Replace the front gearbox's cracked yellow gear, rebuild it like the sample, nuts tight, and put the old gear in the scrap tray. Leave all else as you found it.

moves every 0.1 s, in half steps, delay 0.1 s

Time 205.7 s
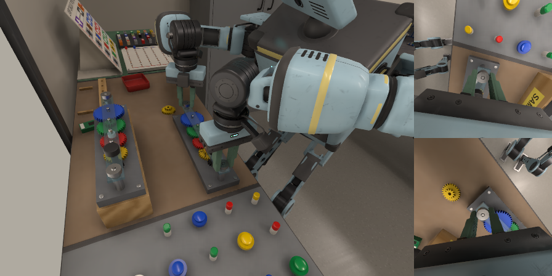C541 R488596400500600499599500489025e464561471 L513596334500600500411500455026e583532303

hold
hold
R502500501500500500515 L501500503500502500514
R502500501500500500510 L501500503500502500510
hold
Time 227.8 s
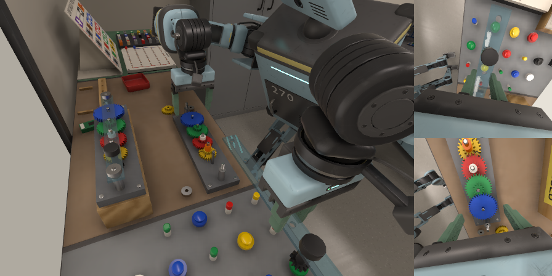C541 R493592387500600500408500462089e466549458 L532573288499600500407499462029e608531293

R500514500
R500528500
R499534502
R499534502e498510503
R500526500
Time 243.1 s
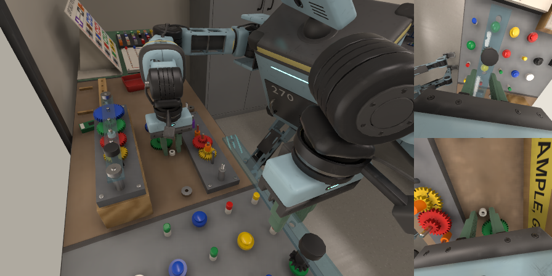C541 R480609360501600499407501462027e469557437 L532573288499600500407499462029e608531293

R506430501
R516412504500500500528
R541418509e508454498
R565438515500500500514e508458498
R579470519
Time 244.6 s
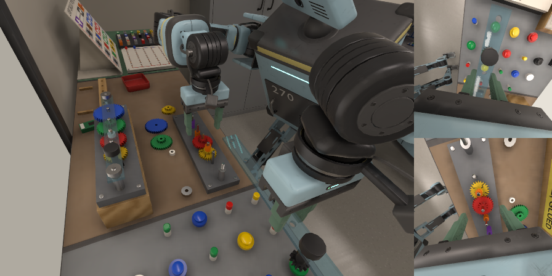C541 R502596366501600500407500462073e470550436 L532573288499600500407499462029e608531293

R500554500e497520501
R500540500
R500522500500500500500
hold
hold
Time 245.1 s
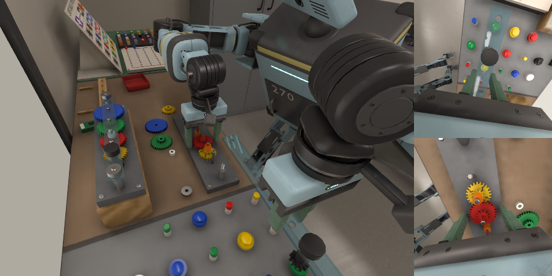C541 R502605366501600500407501462073e470554436 L532573288499600500407499462029e608531293

R500500500500500500474
hold
hold
hold
hold
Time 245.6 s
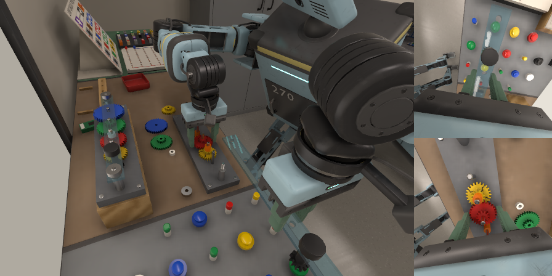C541 R502605366501600500407501462058e470554436 L532573288499600500407499462029e608531293

hold
R500484500
R500466500
R500440500
R496426495
R472438473
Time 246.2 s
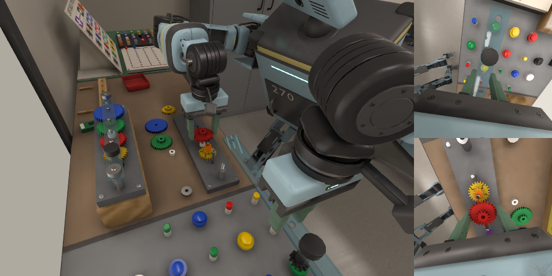C541 R501594365501600500407500462058e471549436 L532573289499600500407499462029e608531293

R442460447
R424486435e520490461
R423508432
R435542441
R451572457
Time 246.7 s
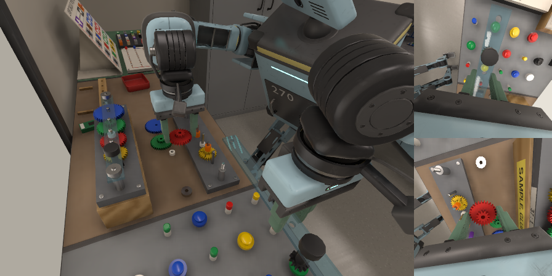C541 R484592350502600500407501462058e475549425 L532573288499600500407499462029e608531293

R471590477
R490588492e496542495
R498572499e496532500
R500546500e497520501
R500522500
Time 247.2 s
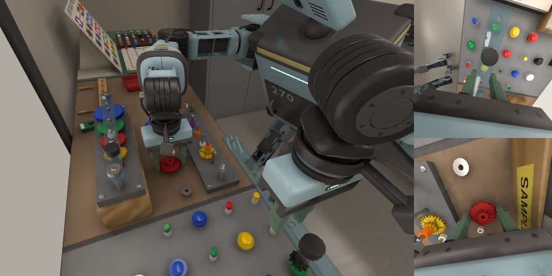C541 R480611346501600499407501462058e475558424 L532573288499600500407499462029e608531293

R502508501
hold
hold
R500500500500500500514
R500500500500500500512
hold
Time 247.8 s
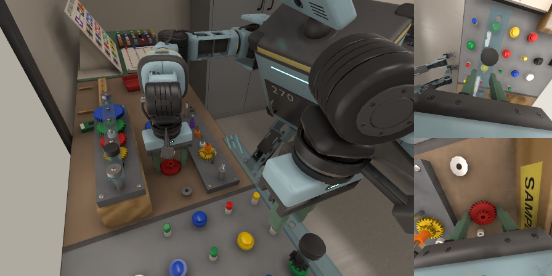C541 R480612346501600499407501462065e475559424 L532573288499600500407499462029e608531293

hold
hold
R500490500
R500478500
R500462500
R502448501500500500485
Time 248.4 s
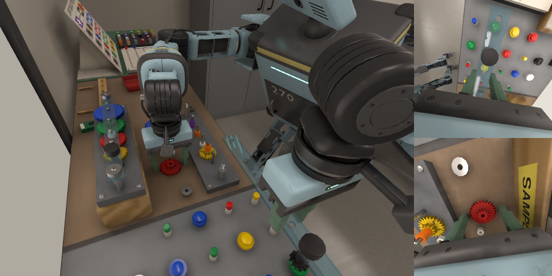C541 R480609346501600499407501462070e475557424 L532573288499600500407499462029e608531293

R510424503
R523408508500500500479
R551418519e503452511
R575444530502500501490e500464512
R588476535e498480512
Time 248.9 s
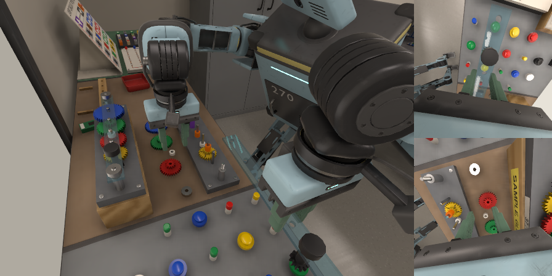C541 R488589349500600499407500462033e476546425 L532573288499600500407499462029e608531293

R588502535e495494513
R565520527501500498500
R540526518
R518520508
hold
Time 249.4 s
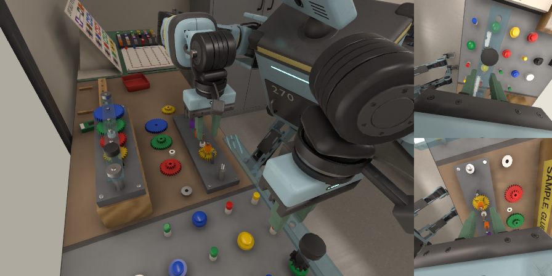C541 R505591357500600500407500462031e475547427 L532573288499600500407499462029e608531293

hold
hold
R500518500
R500536500
R500546500
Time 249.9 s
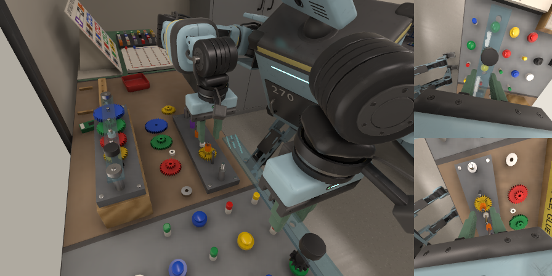C541 R506595357501600500408501462031e475549427 L532573288499600500407499462029e608531293

R500546500
R500534500
R500518500
R500506500
hold
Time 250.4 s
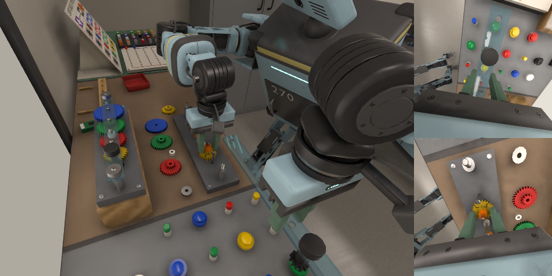C541 R506603357501600500407501462031e474554427 L532573288499600500407499462029e608531293

hold
R500500500500500500476
hold
hold
hold
hold
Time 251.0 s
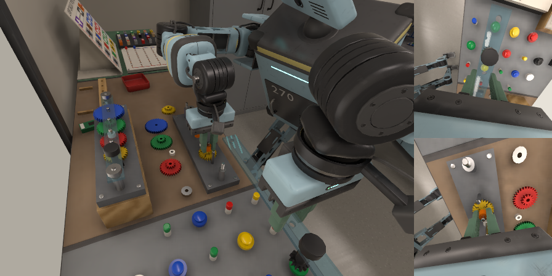C541 R506603357501600500407501462015e474554427 L532573288499600500407499462029e608531293

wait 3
R500486500
R500472500e502478501
R501452498
R497438494
R475444470
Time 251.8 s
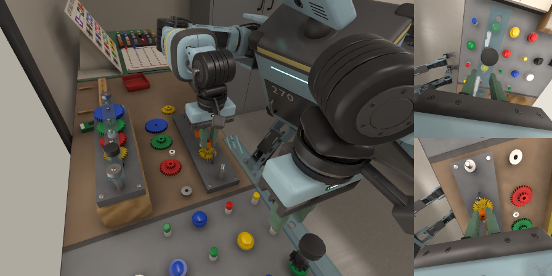C541 R505597356501600500407501462015e475550427 L532573288499600500407500462029e608531293

R454464442
R442490427
R441514426e534506448
R451548440e525522459
R466576458e515536474
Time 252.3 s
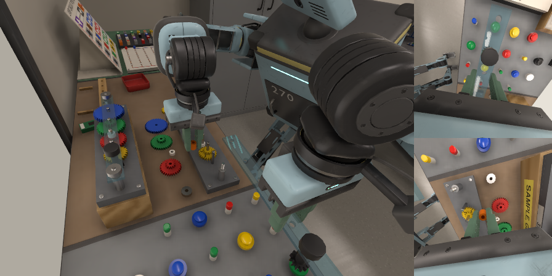C541 R493591340502600501407502462015e483549415 L532573288499600500407499462029e608531293

R483590477
R493584492
R500566500
R499542502
R500522500
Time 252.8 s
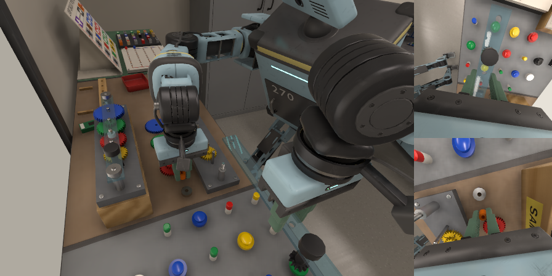C541 R489611336501600500407501462015e483559413 L532573288499600500407499462029e608531293

hold
hold
R500502500500500500514
R500502500500500500512
R500500500
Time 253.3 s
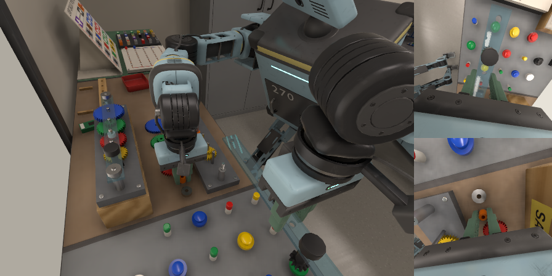C541 R489613336501600500407501462030e483559413 L532573288499600500407499462029e608531293

hold
R500498500
R500490500
R500478500
R500462500
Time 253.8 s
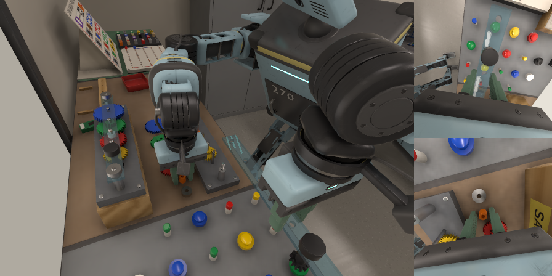C541 R489610336501600500407501462027e483558413 L532573288499600500407499462029e608531293

R502448501500500500506
R508424507e503454504
R515410518500500500507e499446513
R530418540e486456529
R547444560500500500503e474470547
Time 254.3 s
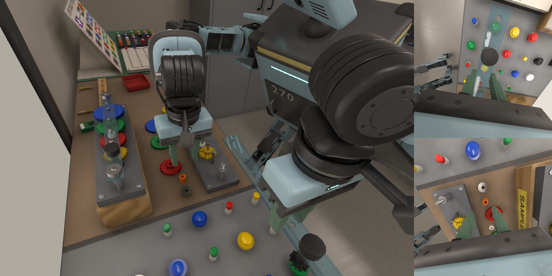C541 R493591340501600500408500462039e482548416 L532573288499600500407499462029e608531293

R556474572e469482551
R558500573e470496550
R543518554
R525526532
R512520516
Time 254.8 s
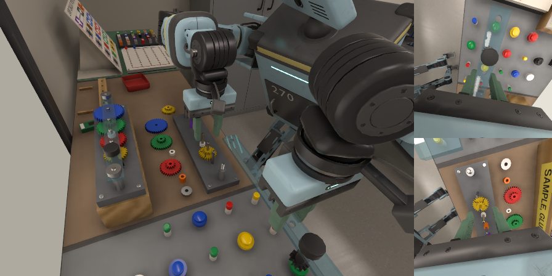C541 R505590355500600499408500462042e476546426 L532573289499600500407499462029e608531293

hold
hold
hold
R501522498
R501542498
R500556500
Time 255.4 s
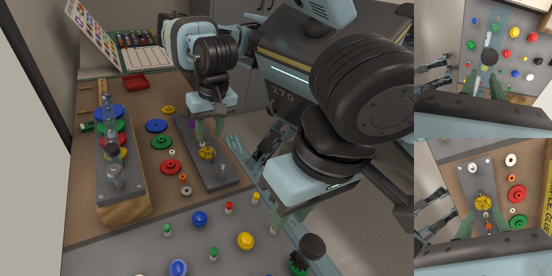C541 R506595357500600500407500462042e475550427 L532573289499600500407499462029e608531293

R498556499
R500540500
R500520500
R499508502
hold
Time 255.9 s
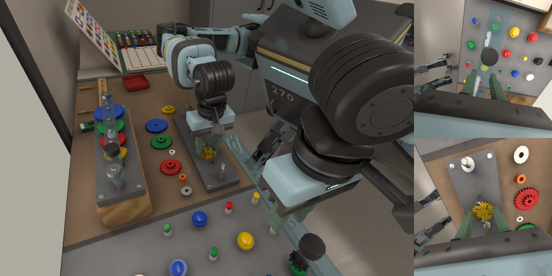C541 R506605356500600500407500462042e474555427 L532573288499600500407499462029e608531293

R500500500
R500500500501500498474
hold
R500500500500500500500
hold
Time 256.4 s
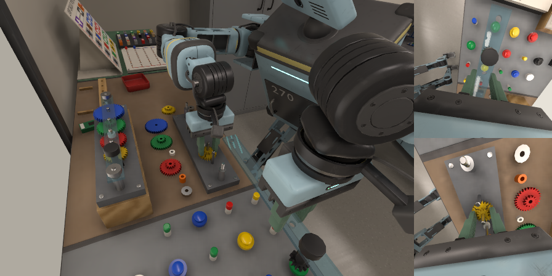C541 R506605356501600500407501462026e474555427 L532573288499600500407499462029e608531293

hold
hold
R500490500
R500480500
R500466500e503474499
R500454500
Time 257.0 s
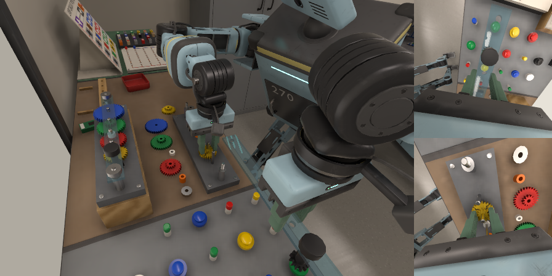C541 R506602356501600500407501462026e474552427 L532573288499600500407499462029e608531293

R500440500
R497434505
R486446533
R472462567
R463480587e466494586
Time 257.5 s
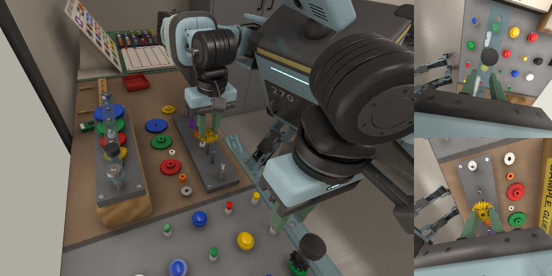C541 R504588361501600500408500462026e472546434 L532573288499600500407499462029e608531293

R460494592e468496594
R460500592
R459502594
R459500594
R460500592
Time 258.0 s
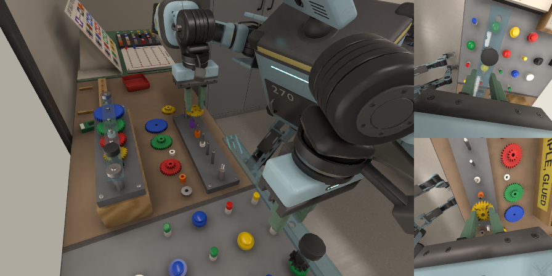C541 R493586386501600500408500462026e466547460 L532573288499600500407499462029e608531293

R460500592
R462500593
R462500593e512510601
R460502592e520508600
R461508590
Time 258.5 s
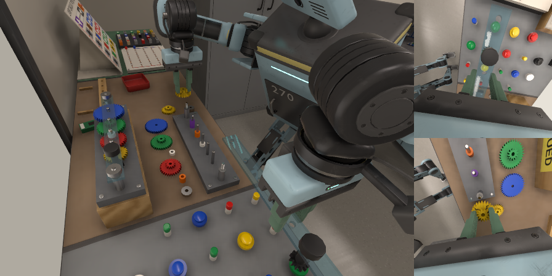C541 R482586411500600500408500462026e468551487 L532573288499600500407499462029e608531293

R464522585
R471550569
R479574546
R490582522
R498578508
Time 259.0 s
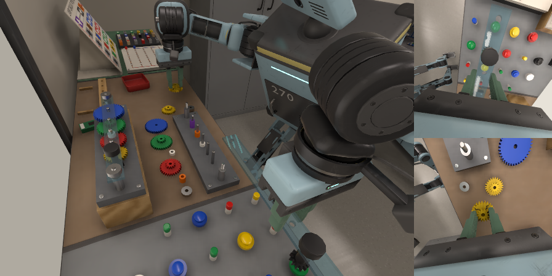C541 R475596428501600500408500462026e474558504 L532573289499600500407499462029e608531293

R500560500
R500540500
R500518500
R500506500
hold
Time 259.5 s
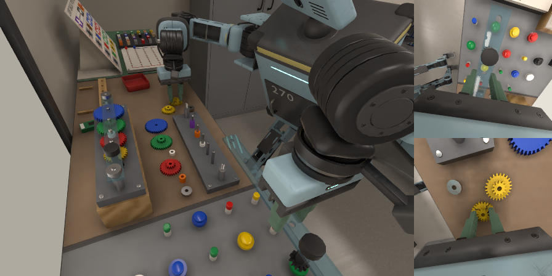C541 R475610429500600500407500462026e475562506 L532573288499600500407499462029e608531293

hold
R500500500500500500514
R500500500500500500513
hold
hold
R500496500
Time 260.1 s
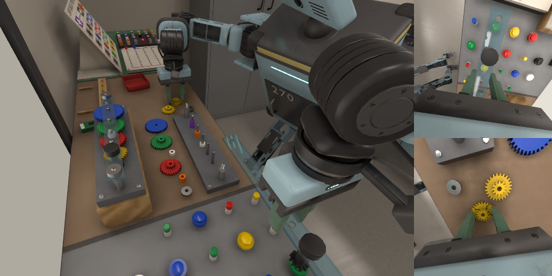C541 R475610429500600500407500462039e475562506 L532573288499600500407499462029e608531293

R500490500
R500478500
R500468500
R492468477500500500519e487484474
R480478441e471482441
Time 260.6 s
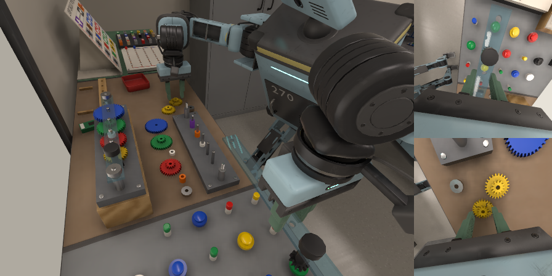C541 R475605429500600500407500462039e474560504 L532573289499600500407499462029e608531293

R475492426500500500520
R480502438
R488506464
R494504485
hold
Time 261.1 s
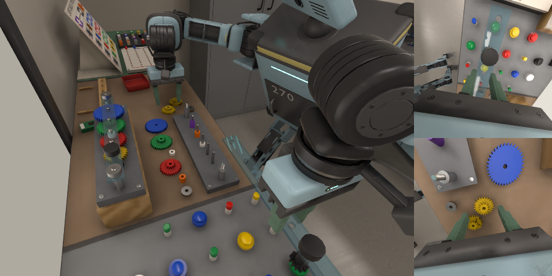C541 R470604415501600500407500462065e468559491 L532573288499600500407500462029e608531293

hold
R500512500
R501526503
R501534503
R500534500
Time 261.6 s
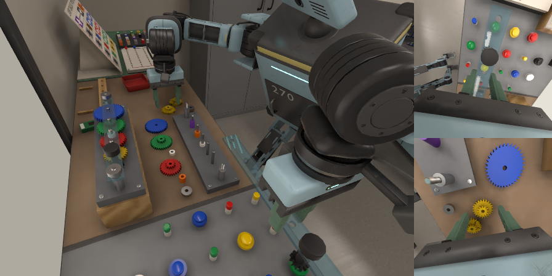C541 R470607415500600500407500462065e469561492 L532573288499600500407499462029e608531293

R500526500
R500514500
R500506500
hold
hold
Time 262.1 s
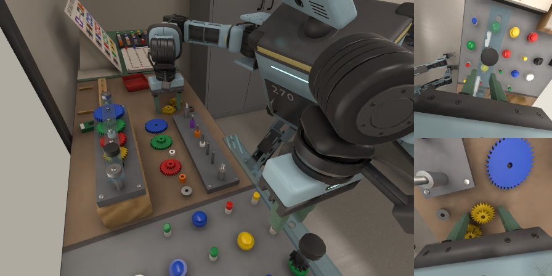C541 R470612415500600500407500462065e469562492 L532573288499600500407499462029e608531293

R500500500500500500474
hold
hold
hold
hold
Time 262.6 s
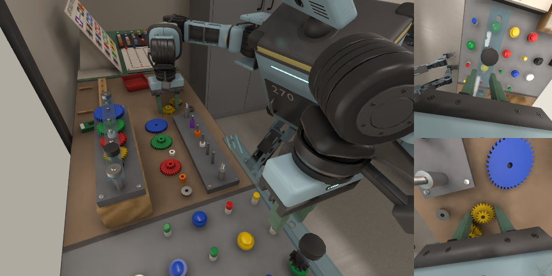C541 R470612415500600500407500462050e469562492 L532573288499600500407499462029e608531293

hold
R500488500
R500472500
R500452500
R501436498
R505416491e495464484
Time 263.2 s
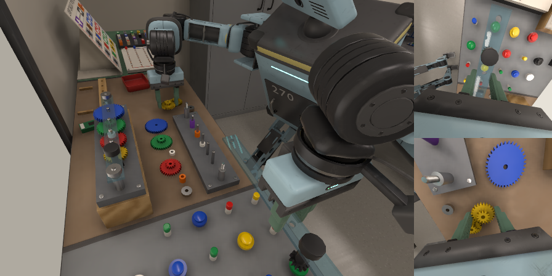C541 R470603415500600499407500462050e468560491 L532573289499600500407499462029e608531293

R512406482501502498500e496454470
R526416457500504500500
R541438434500504500500
R550466418
R554488411500504500500
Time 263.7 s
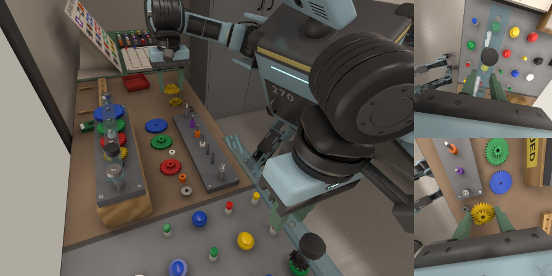C541 R478584402500600500407500464050e466550475 L532573288499600500407499462029e608531293

R555500409500504500500e500480402
R558500409500504500500
R558500409
R558502409498502499500
R556502408498504499500e526486404
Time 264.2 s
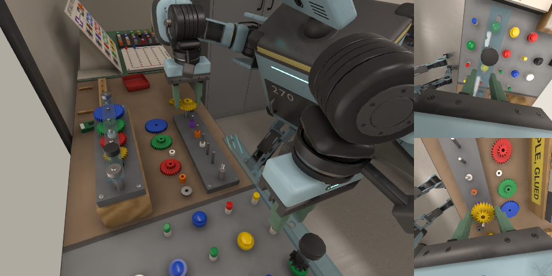C541 R493584377501600501406501467050e468546448 L532573288499600500407499462029e608531293

R555504409
R553518417499504502500
R545534431
R527542456498502499500
R511540481498504499500
